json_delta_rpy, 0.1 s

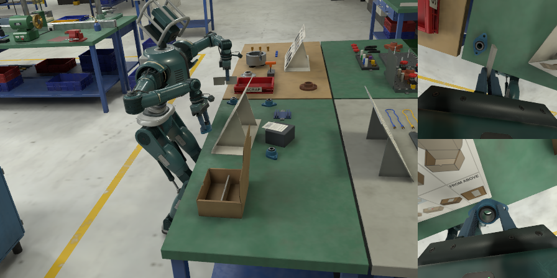R 349 -305 152, 24 -3 -97, -5 -100 1, 45. L 297 284 181, 0 0 -100, 25 -97 0, 5. Base. Camera 977 -1956 986, -31 83 -46, 95 31 -8

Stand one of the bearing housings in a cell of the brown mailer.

{"right": {"grip": 0.32}, "left": {"grip": 0.00}, "base": {"forward": 0.8, "left": -12.4, "turn_left": 0.1}}
